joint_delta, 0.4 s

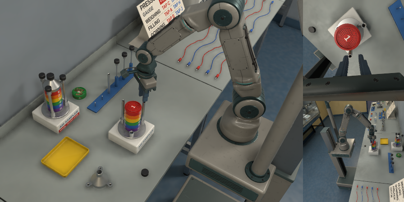R joints -23 20 -12 124 7 36 -52, 449 88 228, 0 0 -100, 85 -53 0, 25. Torso joints 613. Base. Camera -51 996 1249, 32 -63 -71, -85 -52 8

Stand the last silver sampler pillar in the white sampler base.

R524546476415521546558500 B500500500
